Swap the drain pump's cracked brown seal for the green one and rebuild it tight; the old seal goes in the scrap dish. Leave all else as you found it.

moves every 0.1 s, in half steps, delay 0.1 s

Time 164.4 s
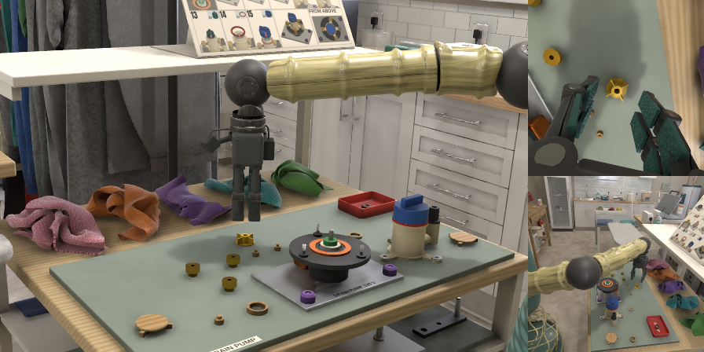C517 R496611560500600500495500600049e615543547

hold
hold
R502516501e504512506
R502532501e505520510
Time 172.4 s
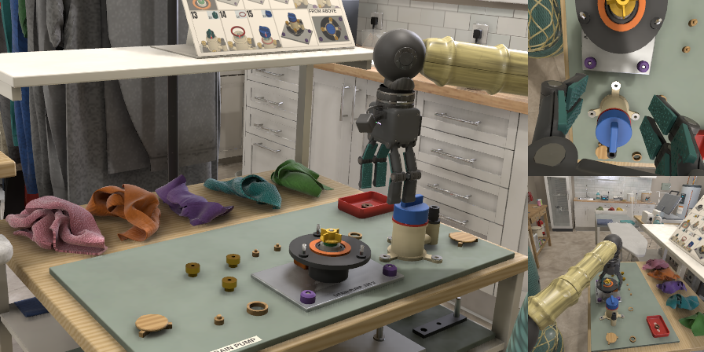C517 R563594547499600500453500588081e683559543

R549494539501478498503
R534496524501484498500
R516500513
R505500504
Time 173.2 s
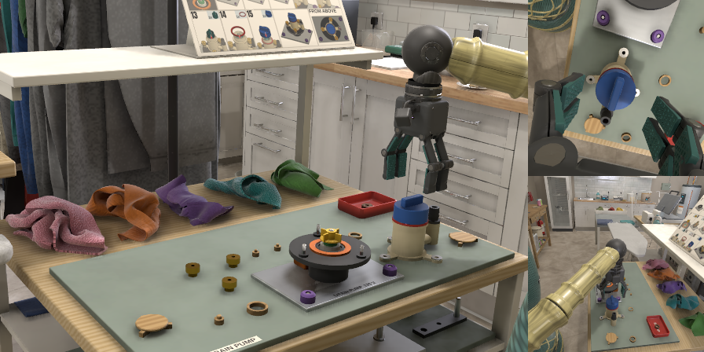C517 R573593554500600500440500580084e689564542

R497534497
R498548499
R498552499
R499544497
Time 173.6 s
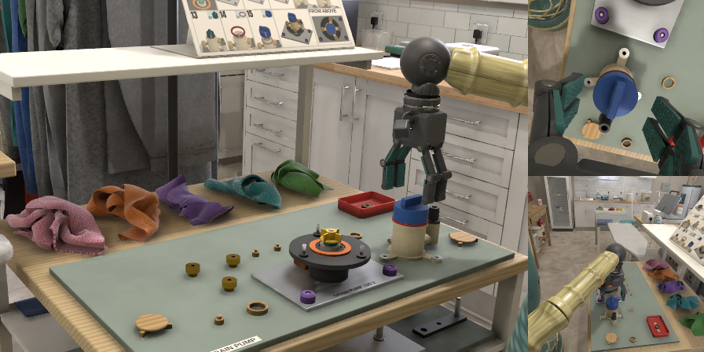C517 R572601554500600500440501580084e690567542

R501532498
R501516498
hold
hold
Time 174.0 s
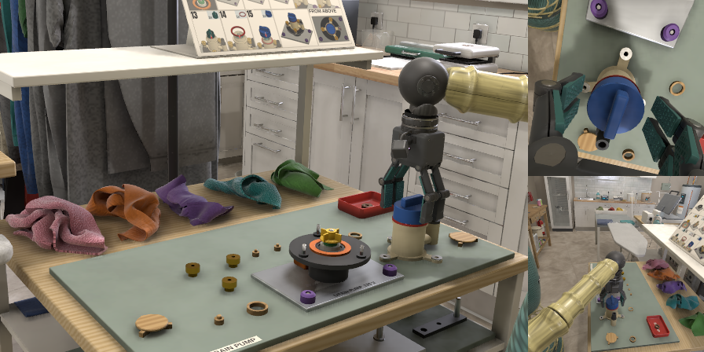C517 R572607554500600500440500580084e691568543

R499498497502500501460
R501500498502500501460
R500500500500500500460
R498498499500500500460
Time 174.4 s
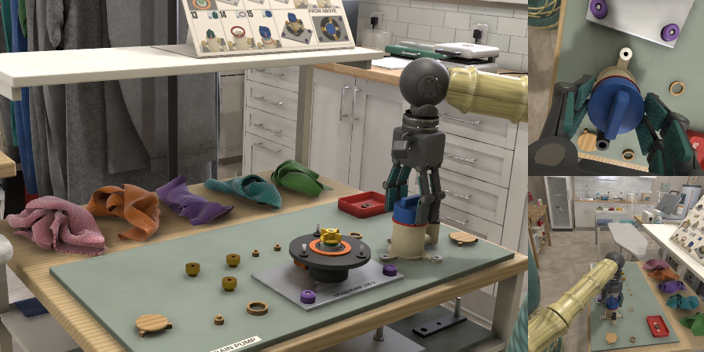C517 R573607554500600500440500580060e691568543

R498500499500500500490
R498500499500500500490
R500500500500500500490
hold
hold
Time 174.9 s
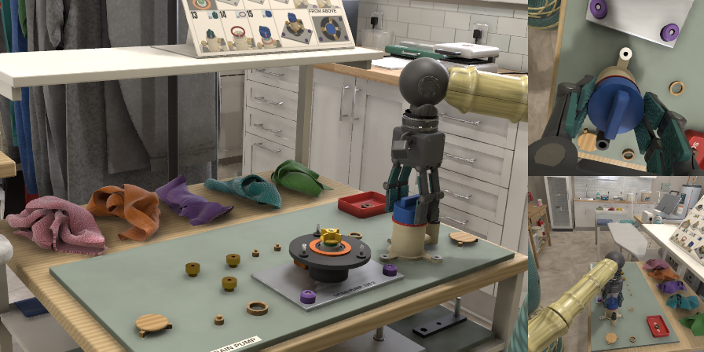C517 R572607554500600500440500580060e691569542

hold
hold
R498480499
R498460499e493492502
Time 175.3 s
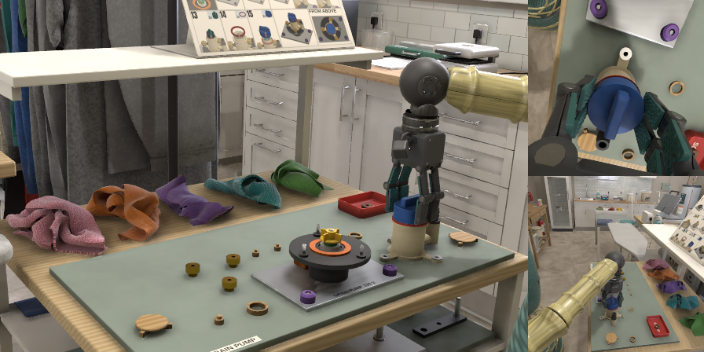C517 R572606554500600500440500580060e691568542

R493442495
R487434490
R466430476
R448434458
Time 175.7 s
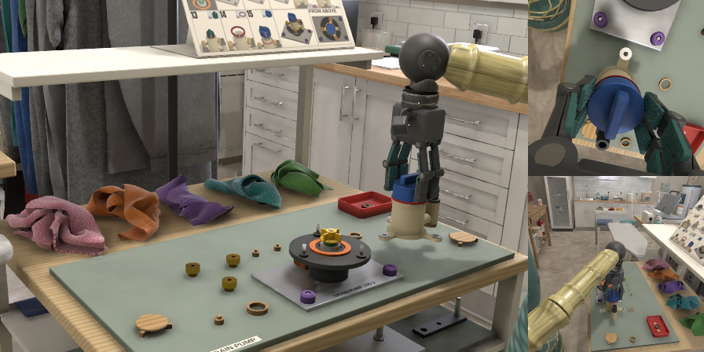C517 R569592552500600500440500580060e686561543

R434446444
R426456437e432438503
R422458437e428440502
R421460439e425440499
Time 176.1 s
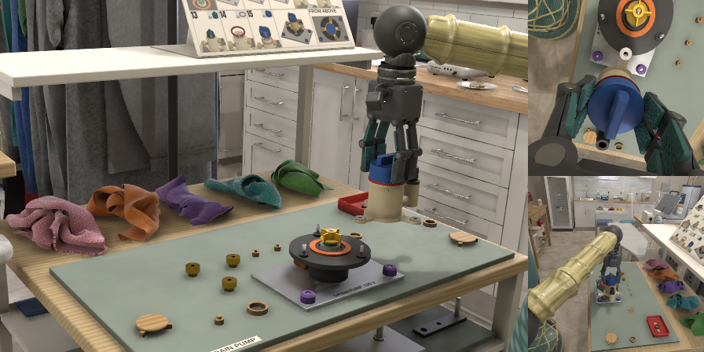C517 R554582540500600501440500580060e672547543

R423460440
R427462441
R434472448
R447486460e448472495
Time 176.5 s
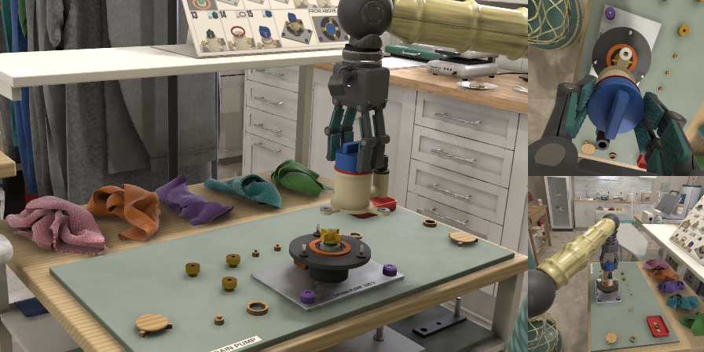C517 R538575527501600500440500580060e656534541

R468508477
R485528490
R494536498
R498532499
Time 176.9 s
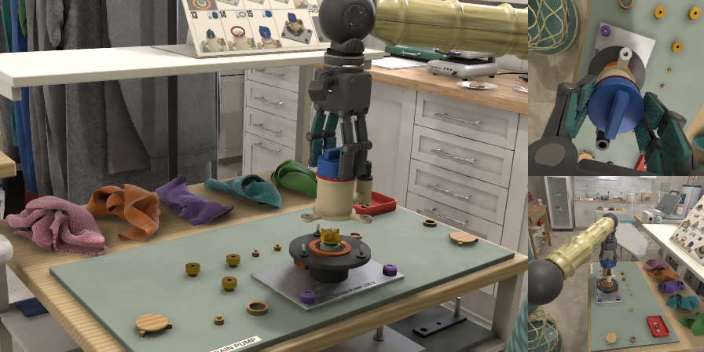C517 R533579524500600500440500580060e652534542

R500518500500498500500
hold
R500498500500500500500
hold
hold
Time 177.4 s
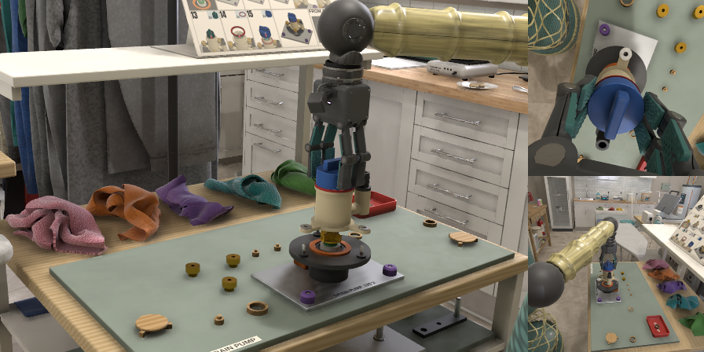C517 R533582524500600500440500580060e652535542

R501500498
R499502497
R497506497
R497510497
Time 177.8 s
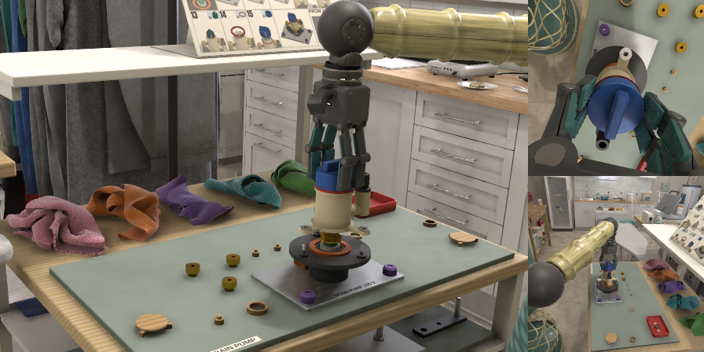C517 R533583524500600500440500580060e652535542

R499510497
R501510498
R500510500
R498510499
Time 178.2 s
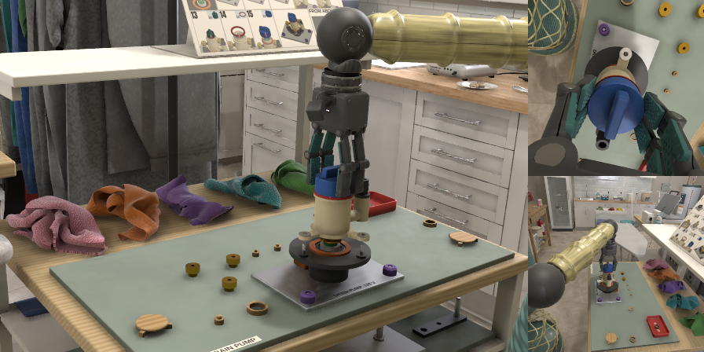C517 R533586524500600500440500580060e652536543

R498510499
R501510498
R501510498
R501510498e500510506
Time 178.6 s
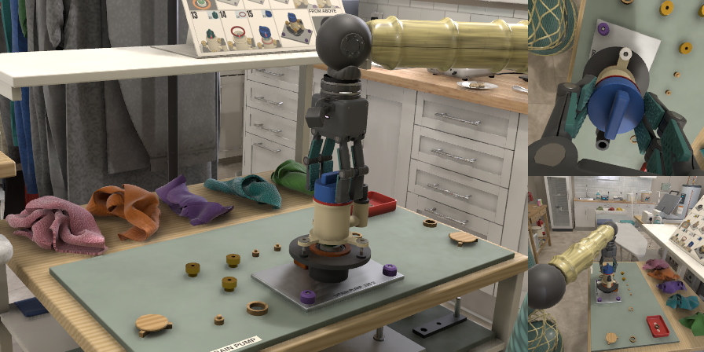C517 R533588524500600500440500580060e652536543

R499510497
R498510499
R499508497
R501508498
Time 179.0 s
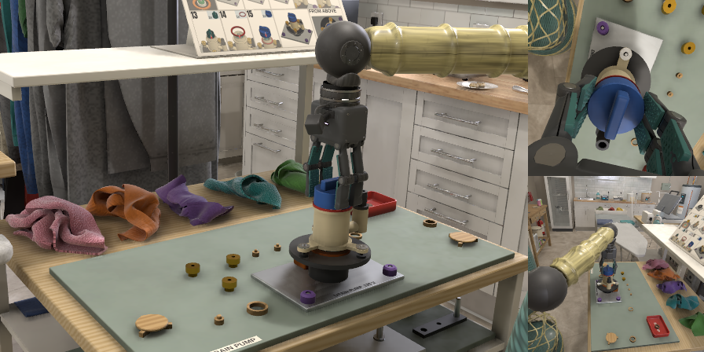C517 R533591524500600500440500580060e651538544

R501508498
R501506498
hold
R499502497
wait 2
R498498499
hold
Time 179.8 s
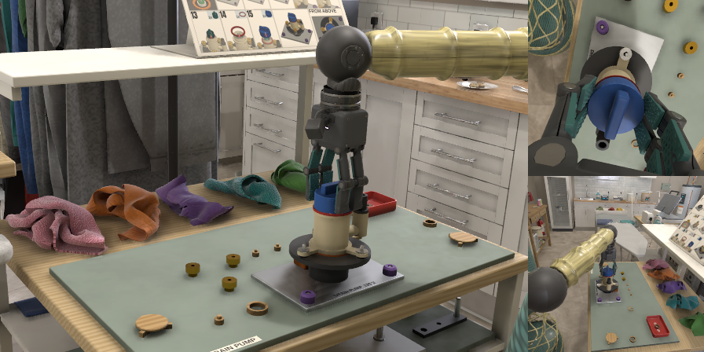C517 R533592524500600500440500580060e652538544

hold
R501498498
R501500498500500500520
hold
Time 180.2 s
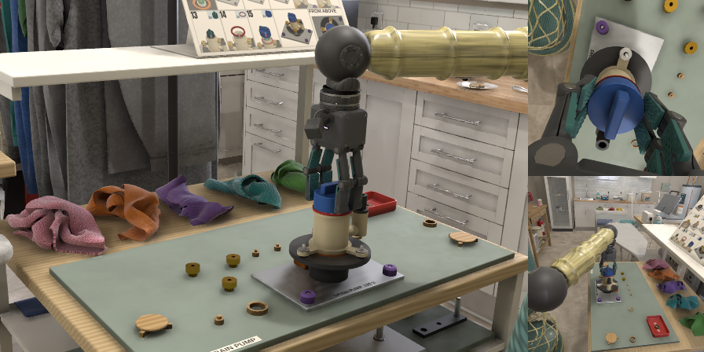C517 R533592524500600500440500580060e652538544

R500500500500500500500
hold
R500498500
R499484497
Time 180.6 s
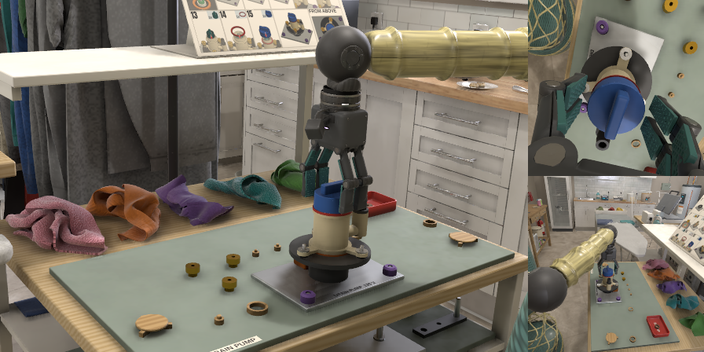C517 R533592524500600500440500580080e652538544

R498464499500498500497
R492444503500494500500
R480430507500486500491e480480492
R458446514500470500500
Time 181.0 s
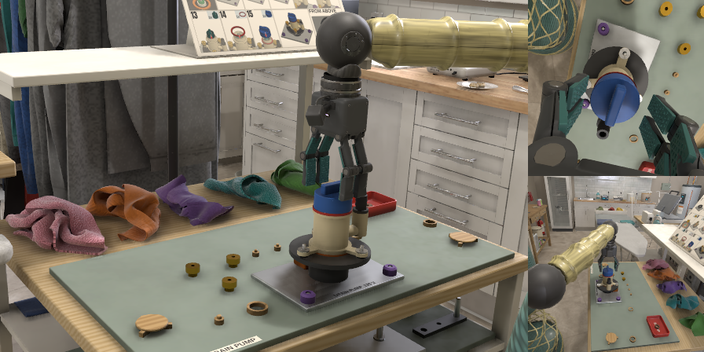C517 R532583525500600500437500578074e650534542

R439476519500456500490
R419506526501442498500
R403526528500432500491e406516515
R398540529500428500500e403528518
